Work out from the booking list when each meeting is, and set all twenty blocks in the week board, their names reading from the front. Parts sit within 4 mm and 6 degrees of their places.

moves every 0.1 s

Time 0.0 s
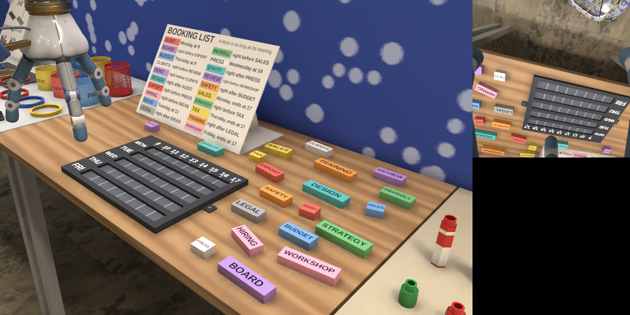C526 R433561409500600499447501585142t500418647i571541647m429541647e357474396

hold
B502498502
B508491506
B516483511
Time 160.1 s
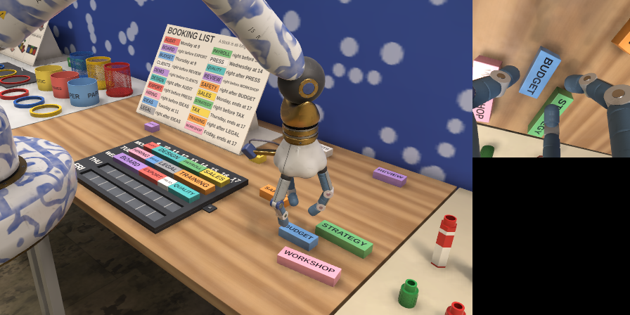C526 R528612426506599509568489572047t500455647i521512647m479513647e465496405

R509512494
R503510498
R500505500
hold
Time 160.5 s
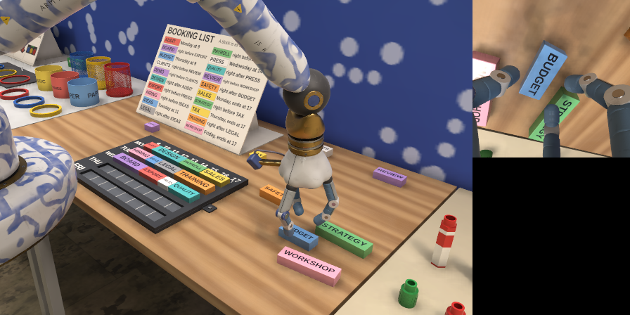C526 R530616424507599509568489572047t500455647i521512647m479513647e467500404

R499500500
hold
hold
R500502500
R500504501
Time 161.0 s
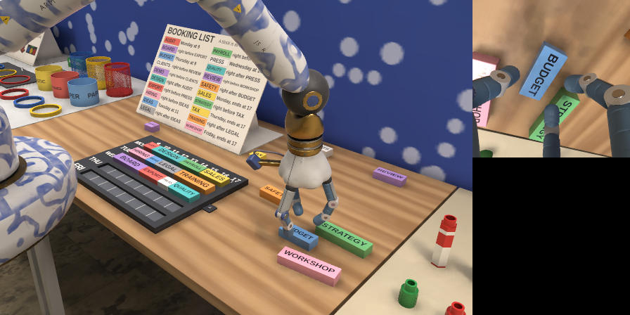C526 R530617424507599509568489572047t500455647i521512647m479513647e467500404

R500507501499499499500
R500509501
R499510501
R499509501
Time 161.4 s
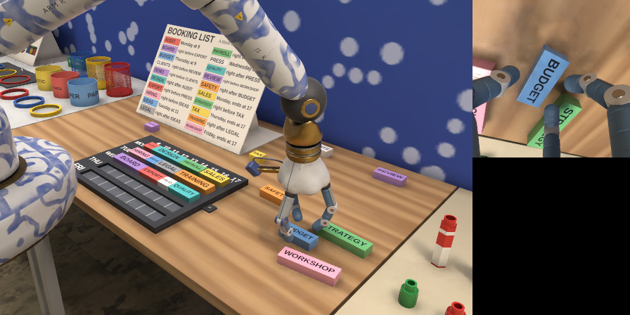C526 R530620425508599508568489573047t500455647i521512647m479513647e468502405

R500507501
R500505501
hold
hold
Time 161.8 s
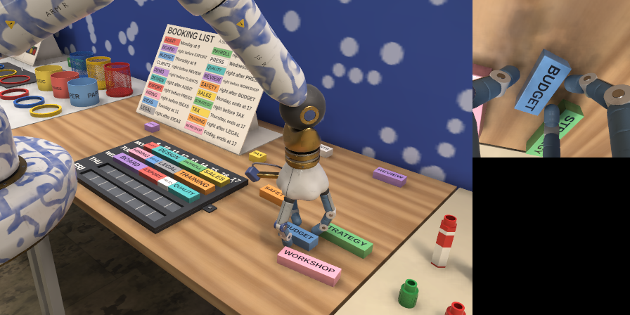C526 R530623425508599508568489573047t500455647i521512647m479513647e469503405

hold
Rt500507500i497498500m503498500
hold
Rt500507500
Rt500507500
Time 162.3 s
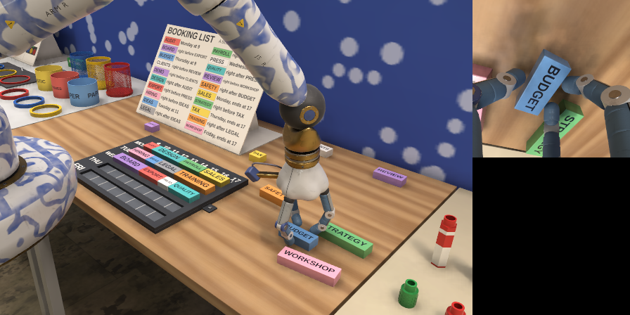C526 R530623425508599508568489573038t500462647i518511647m482511647e469503405

Rt500507500
Rt500507500
Rt500507500
Rt500507499m500499499
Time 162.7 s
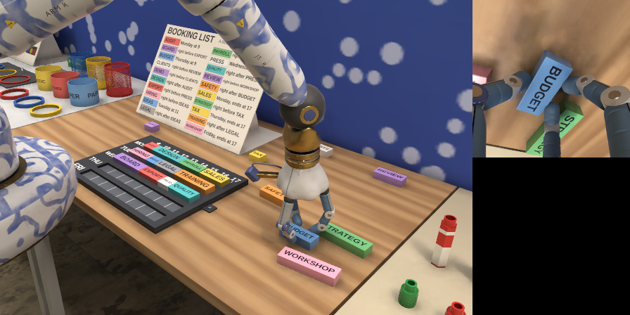C526 R530623425508599508568489573034t500468647i518511647m482512647e469503405

Rt500508499m500498499
Rt500510497i500497499m499496498
Rt500511497i500495499m499495499
Rm500494499
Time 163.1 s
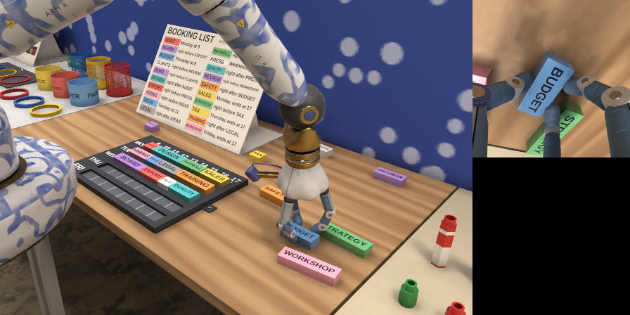C526 R530623425508599508568489573033t500470647i518512647m481512646e469503405

R500499500t500511496i500494498m501493499
R500496500
R500491500
R500483500
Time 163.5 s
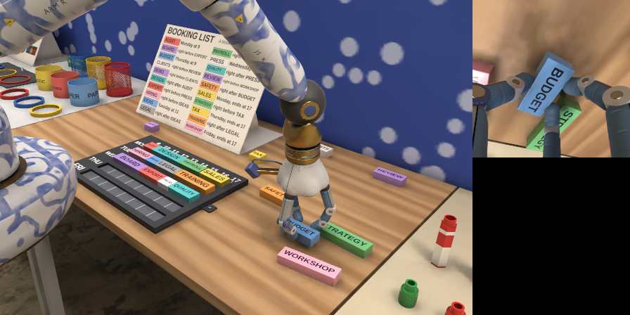C526 R530620425508599508568489573033t500471647i518512646m482512647e468502405

R498477501
R489473507
R479474513
R470482519
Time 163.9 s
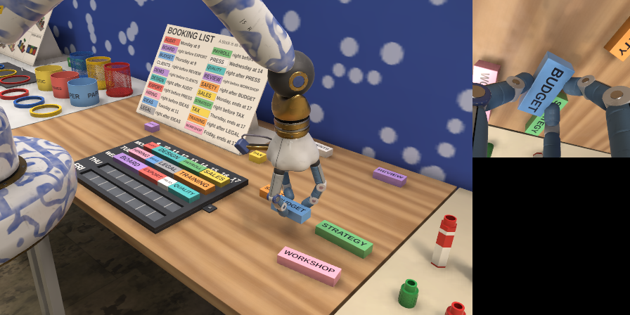C526 R524609429509599508568488573033t500471647i518512646m482512647e463493406

R463491522
R459497525
R459499525499500502500
R459500525
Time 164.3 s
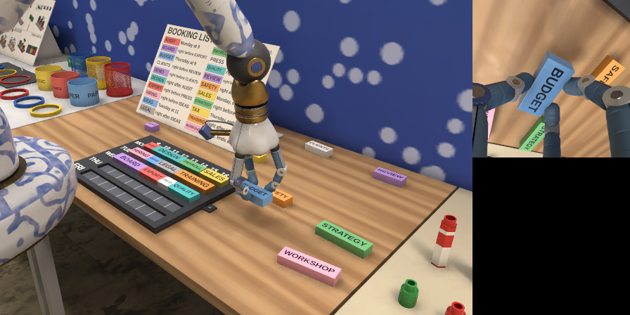C526 R508608438508599508568489573033t500471647i518512646m482512647e454484413

R459500525
R458500525
R459500525
R459500525
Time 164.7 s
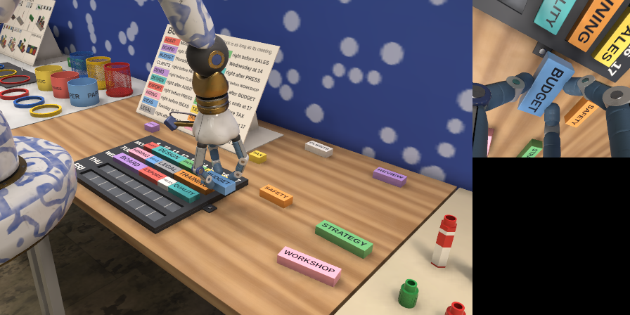C526 R488608450507599507568490573033t500471647i518512646m482512647e446478421

R459500525
R459500524499500502500
R459500525
R458500525
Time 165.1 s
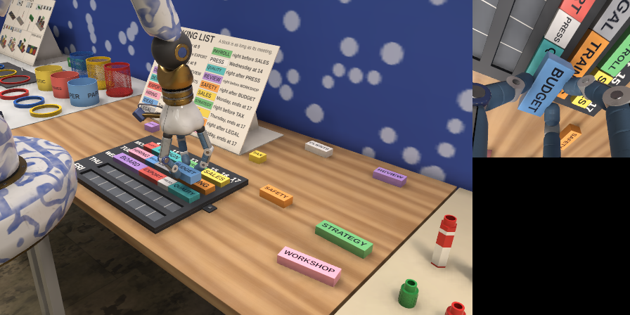C526 R470609461506600506568491573033t500471647i518512646m482512647e437475430

R458499525
R458499525500499501500
R458499525
R459499525500500501500
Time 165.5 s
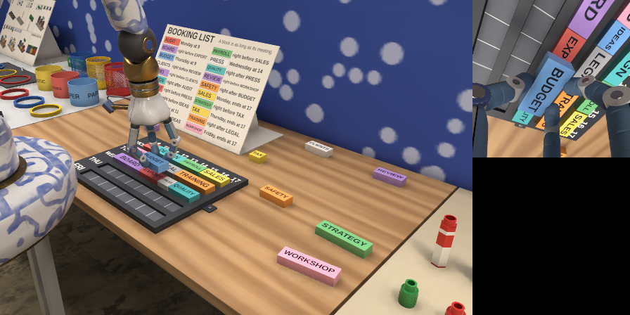C526 R452608472506600506568492573033t500471647i518512646m482512647e427473439

R459500524
R459501524499500501500
R461502523
R463505522500500501500
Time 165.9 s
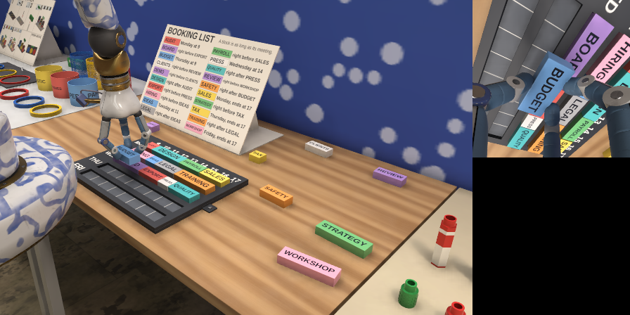C526 R434609482505600505568493573033t500471647i518512646m482512647e415473446

R466509521
R477515514
R487520507
R495517503
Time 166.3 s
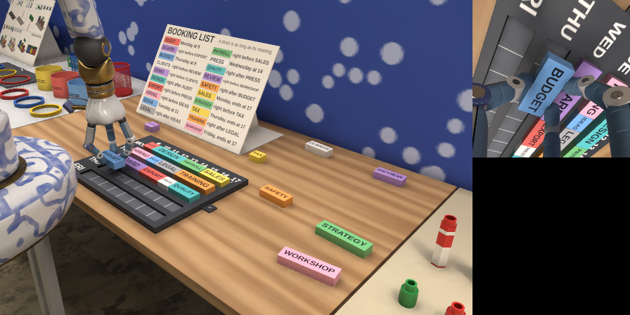C526 R425616487505600505568493573033t500471647i518512646m482512647e410477455

R499511501
R500505500
hold
hold
hold
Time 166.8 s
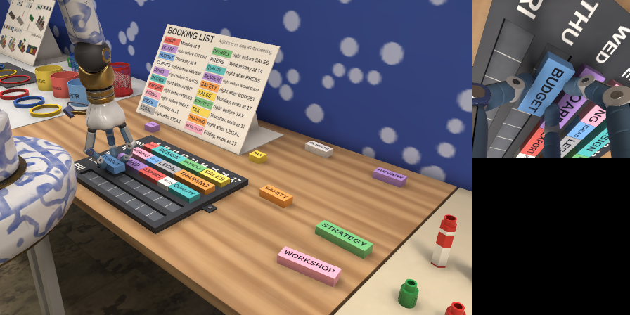C526 R425618487504600505568493573033t500471647i518512646m482512647e411480457

R499501500
R498502501
R497502501499499499500
R497501501
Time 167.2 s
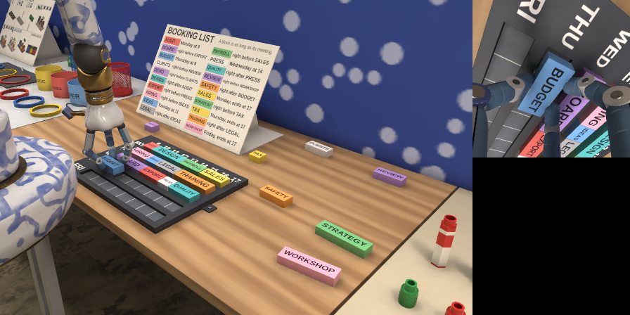C526 R425619487505600505567493574033t500471647i518512646m482512647e410480458

R499501500500500499500
hold
R500500500
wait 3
R500500500
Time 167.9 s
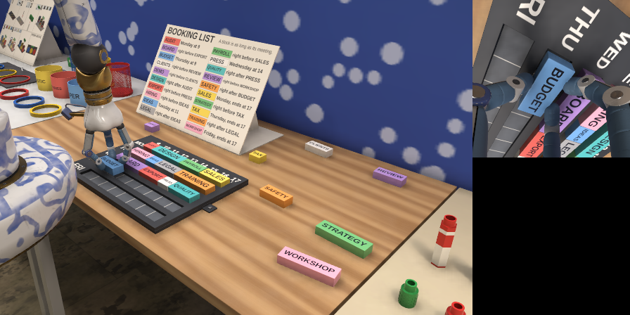C526 R424619487506600505567493574033t500471647i518512646m482512647e409480459

R500501500
R500502500
hold
R500501500
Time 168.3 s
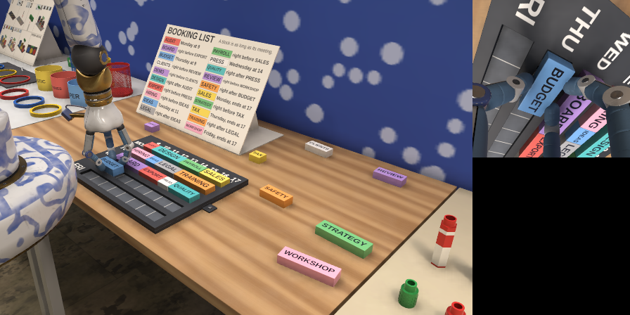C526 R424620488506600505567493574033t500471647i518512646m482512647e409481459

hold
R499501500
hold
hold
R500500500
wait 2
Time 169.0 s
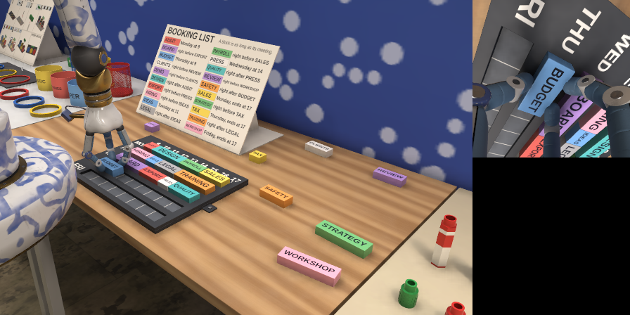C526 R424620488506600505567493574033t500471647i518512646m482512647e409481460

Rt500494500i503502500m497502500
Ri503502499m497502499
Rt500495499
Rt500494500i504502500m496502500
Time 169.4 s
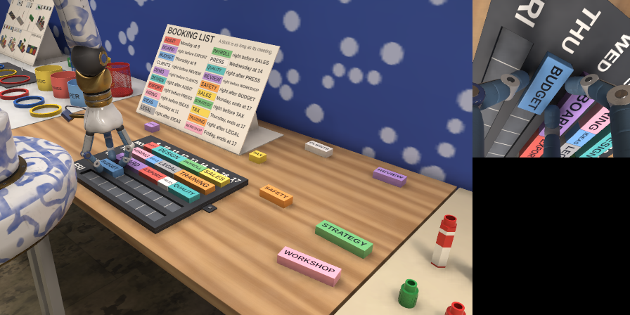C526 R424620488506600505567493574040t500465647i520514645m479513646e409481460

Rt500493500i502500501m498500501
R500500500t500492500
Ri501499501
hold
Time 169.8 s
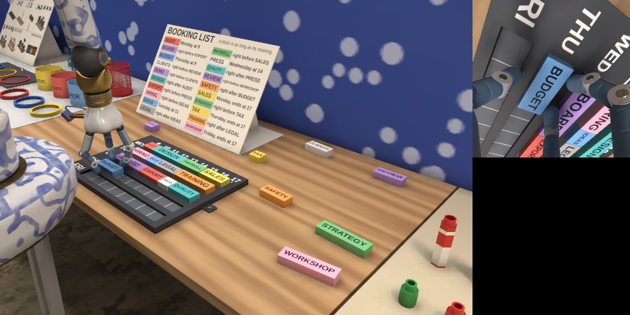C526 R424620488506600505567493574048t500457647i523514646m477513647e409481460

hold
hold
R500495500
R500490500
R503483499
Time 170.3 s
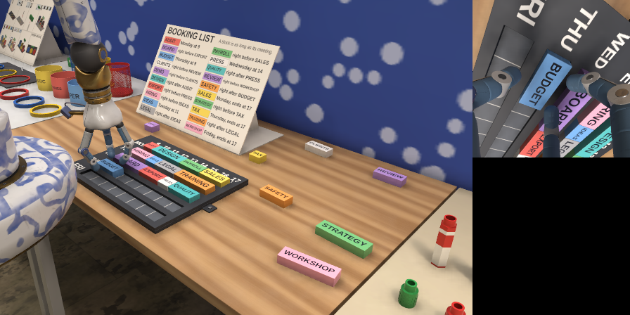C526 R424617488506600505567493574048t500457646i523514646m477513647e408480458

R508478497
R521480494
R534486491
R544493489500501500500
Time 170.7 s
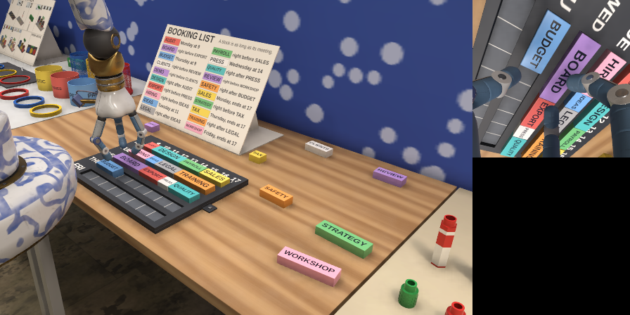C526 R435610485506600505567493573048t500457646i523514646m477513647e412475450

R548497487
R549499486
R550500486501501499500
R550501486
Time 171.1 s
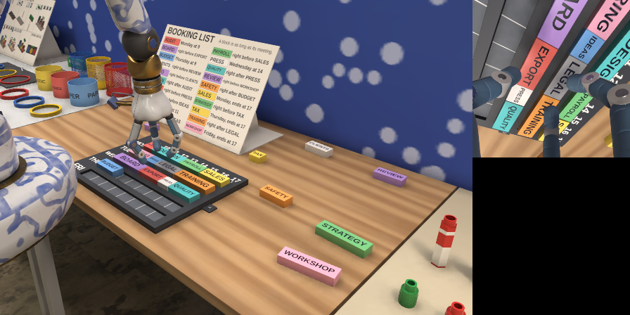C526 R456610479506600506568492572048t500457646i523514646m477513647e426476445

R549500486
R548500487500501499500
R549500487501501499500
R550500486501501499500
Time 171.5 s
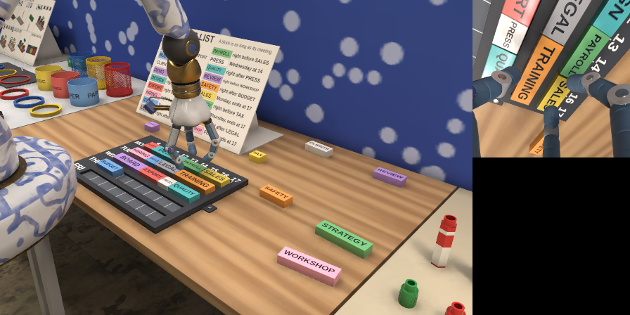C526 R478610473506600506569491572048t500457646i523514646m477513647e438480439

R550499486
R549499486501501499500
R548499486
R549500486501501499500
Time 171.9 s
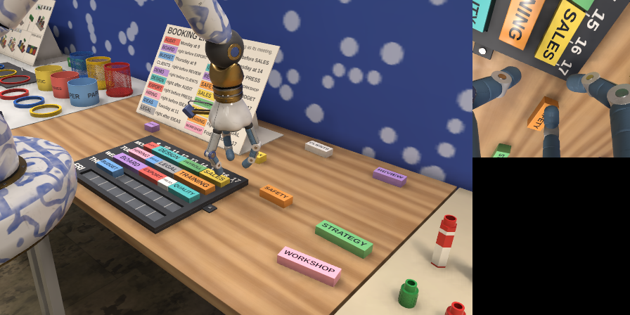C526 R497610468507600507570490571048t500457646i523514646m477513647e449485433

R548501487
R547503487501501499500
R542504487
R532509490
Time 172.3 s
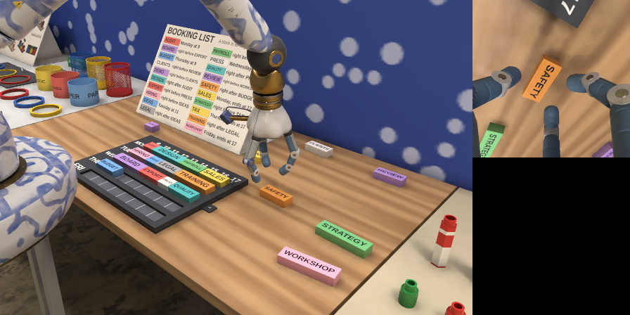C526 R519611462507599508571489570048t500457646i523514646m477513647e459494429

R521513494
R511514498
R504511499
R500506500
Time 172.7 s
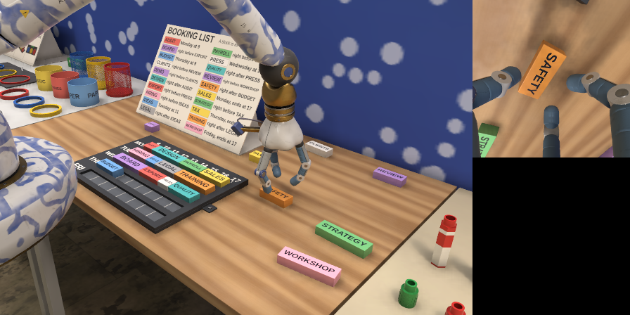C526 R523617461507599508570489570048t500457646i523514646m477513647e463500428

hold
hold
hold
R500501500
R500503500
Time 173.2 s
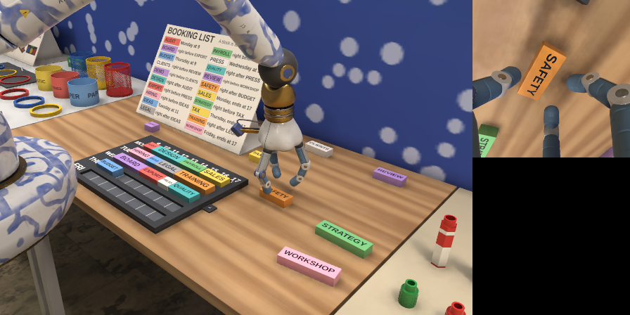C526 R523617461508599508570489570048t500457646i523514646m477513647e463501428

R500507500
R500509500
R499510500
R499510500500501499500
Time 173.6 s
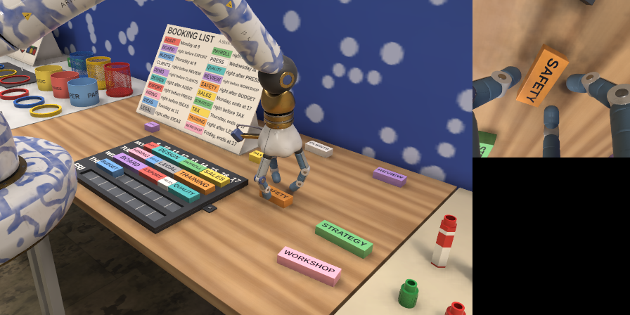C526 R523620461508599508570489570048t500457646i523514646m477513647e464503429

R500508500
R500505501
hold
hold
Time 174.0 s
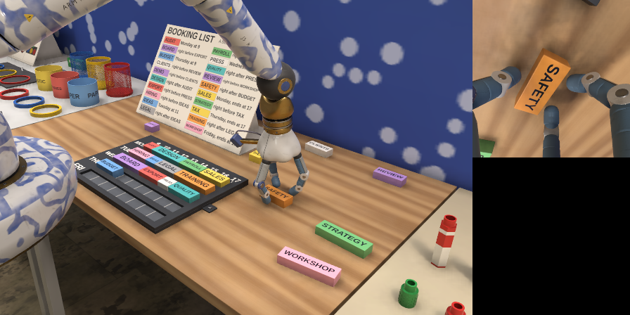C526 R523623461508599508571488569048t500457646i523514646m477513647e465504430

hold
Rt500506501i497498501m503498500
hold
Rt500506500m503498500
Rt500507500i497498500m503498500
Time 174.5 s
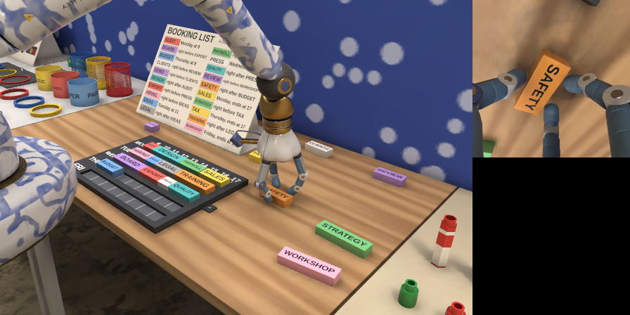C526 R522623461508599508571488569040t500463647i520512647m480512647e465504430

Rt500507500
Rt500507500i498499499
Rt500507499
Rt500509498i498498499
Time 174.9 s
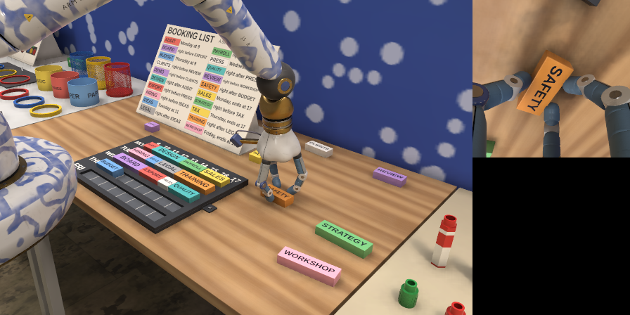C526 R522623461508599508571488569035t500468647i519512647m481512647e465504430

Rt500510498i498497499m502498499
Rt500511497i497495499m502496499
Rt500511496i497493498m502494498
Ri496492497m502493498
hold
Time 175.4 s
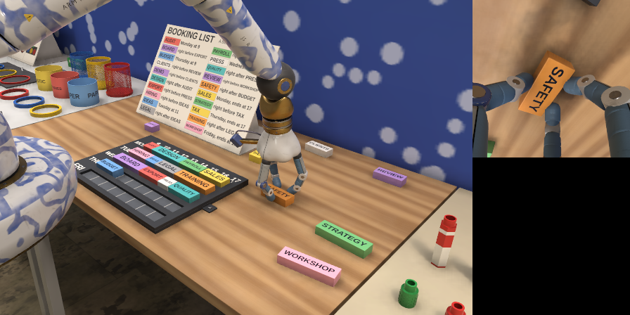C526 R522623461508599508571488569033t500471647i518512647m482512647e465504430

R500496499
R500490499
R499482500
R497476501
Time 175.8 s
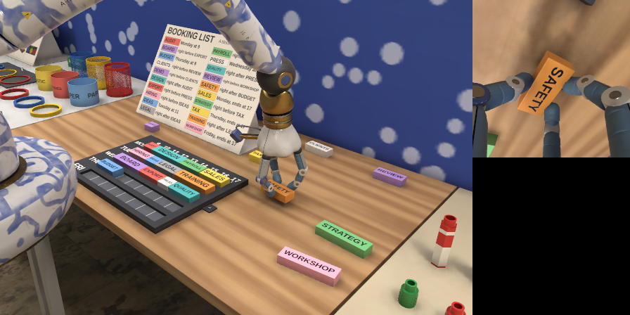C526 R522619461509599508571488569033t500470647i518512647m481512647e463501429

R486473502
R474474504500499501500
R461481506
R453490507499499501500
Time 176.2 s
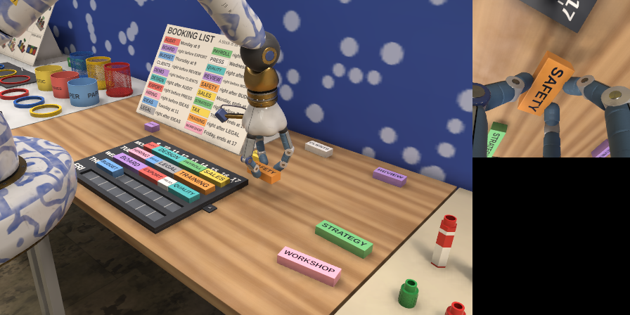C526 R515609462508599508571488570033t500470647i518512647m481512647e455490429

R450496508
R450499508499499501500
R450500508
R450500508499499502500
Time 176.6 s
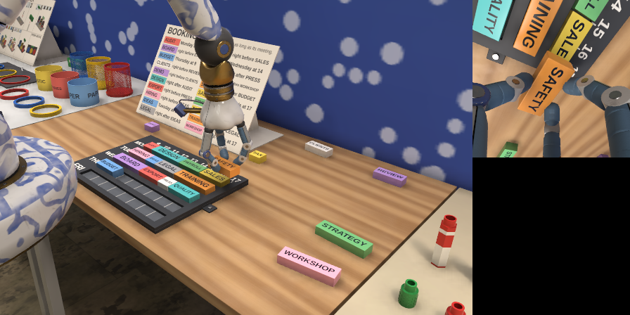C526 R490608466508599508570489571033t500470647i518512646m482512647e445481432

R450500509
R451499509499499501500
R451499509
R449500509499499501500
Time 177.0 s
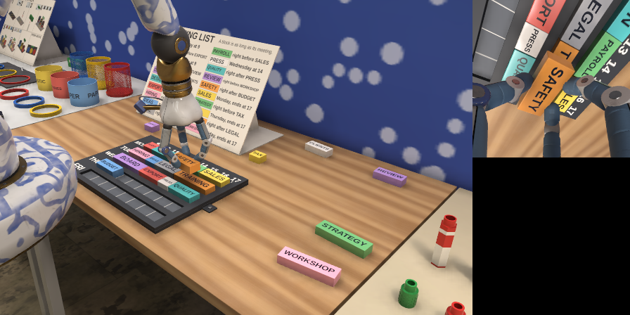C526 R469608470507600507569490572033t500470647i518512646m482512647e433475437

R450501508
R450501508
R454504508500499501500
R459508507
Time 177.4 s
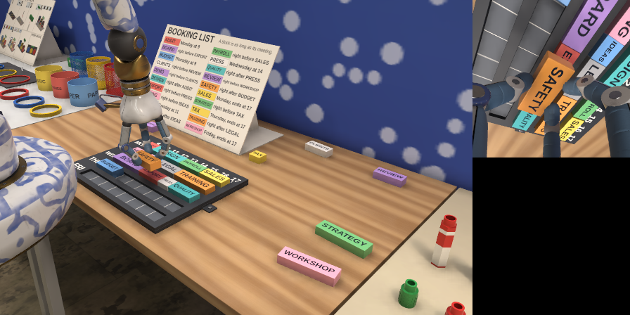C526 R450608473507600506568491572033t500470647i518512646m482512647e422473442

R471515504
R484519502499500501500
R494517501
R498511500
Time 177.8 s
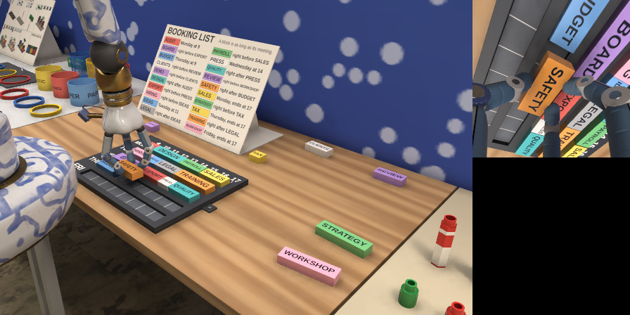C526 R439615474506600505568492573033t500470647i518512646m482512647e419476449

R500506500
R500502500
hold
hold
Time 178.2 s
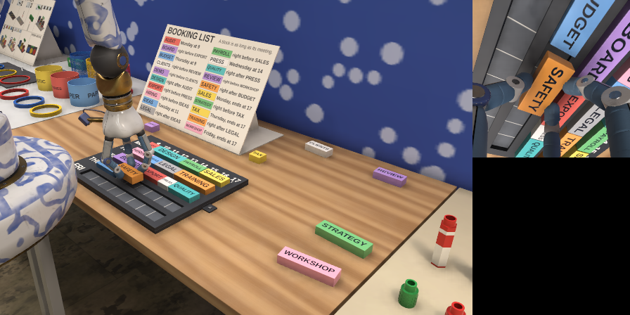C526 R439617474506600505568492573033t500470647i518512646m482512647e420477450

R499501500
R498502501
R498502501
R498502501500499499500
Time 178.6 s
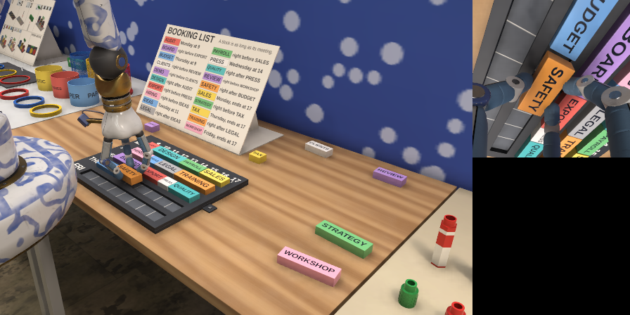C526 R438618475506600505568492573033t500470647i518512646m482512647e420478451

R498503501
hold
R500501500
hold
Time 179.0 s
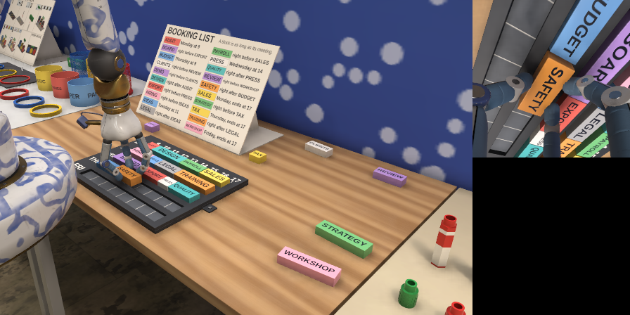C526 R437619475507600505567492573033t500470647i518512646m482512647e419479453

hold
hold
R500500501
R499500501499500499500
R499500501
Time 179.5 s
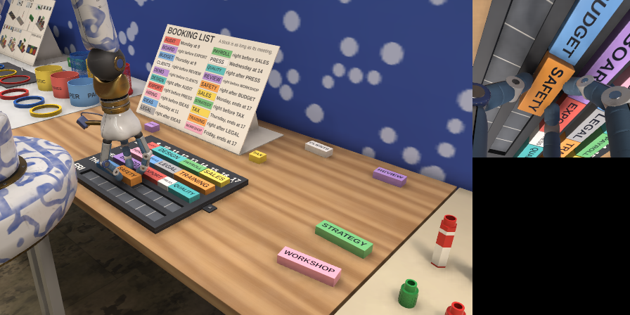C526 R437619475507600505567492573033t500470647i518512646m482512647e418479453

hold
hold
R500500500
R500501500
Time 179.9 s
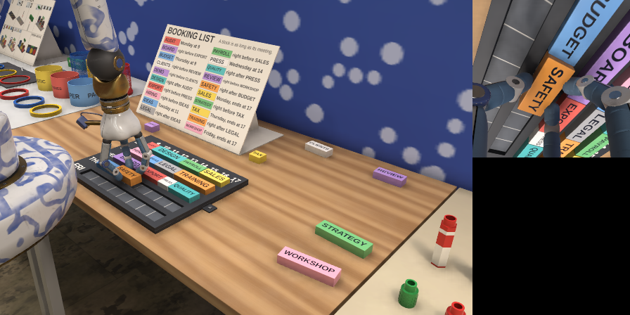C526 R437619475507600504567492573033t500470647i518512646m482512647e418479454

hold
R501501500
hold
R500501500
